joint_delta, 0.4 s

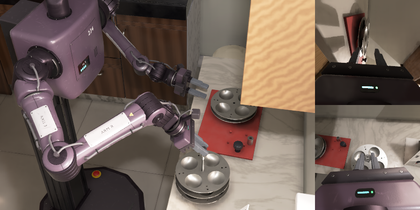R joints 67 42 -65 106 -66 -35 -67, 591 -91 200, 60 24 -76, 37 -93 0, 19. L joints -41 36 -8 114 25 5 -60, 445 311 64, 99 -2 -14, 14 0 99, 43. Torso joints 780. Base. Camera 931 -1078 1387, -33 65 -69, 91 41 -4

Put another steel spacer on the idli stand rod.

R496500497501505496498490 L505500499496498499501500 B500500500
